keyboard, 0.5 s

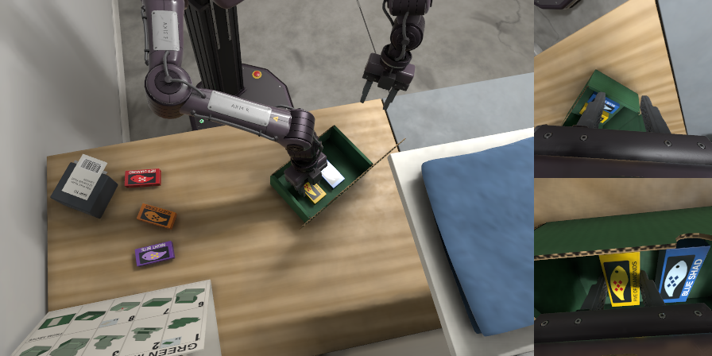R 125 1034 336, 18 96 -21, 76 0 64, 43. L 290 882 524, -11 96 -27, 94 1 -33, 51. Base. Camera 1054, 1 94 33, 100 -1 0

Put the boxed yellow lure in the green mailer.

R> z27
